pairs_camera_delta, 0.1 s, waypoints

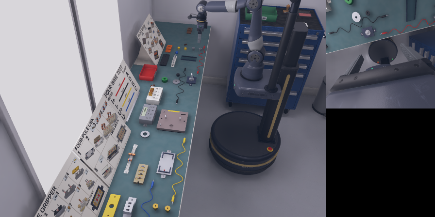R 262 -510 2140, 0 76 65, 16 -65 75, 110. Base. Camera 1335, 0 -76 -65

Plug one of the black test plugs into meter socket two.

position x=+0 y=+1 z=+0 | base forward=+5 left=+77 turn_left=-1.3
